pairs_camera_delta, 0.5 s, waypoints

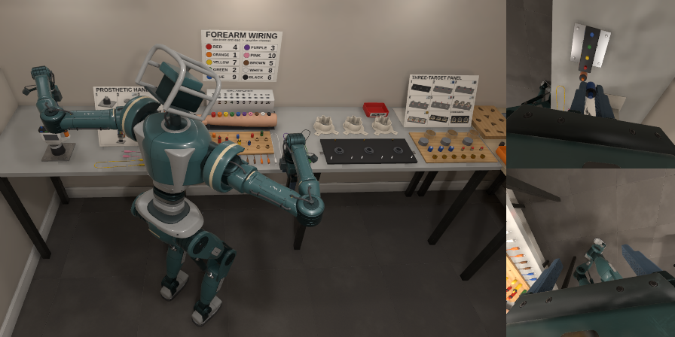R 143 47 1522, -6 71 71, 15 70 -69, 110. L -908 -254 1721, -6 70 71, -8 -71 70, 17. Base. Camera 2120, 6 -71 -71

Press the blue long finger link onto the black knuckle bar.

R: position x=+0 y=+0 z=+0 | L: position x=-78 y=+15 z=-15 rotation rx=+0.0 ry=-0.3 rz=+0.3 grip=-16 | base forward=+0 left=+0 turn_left=+0.0
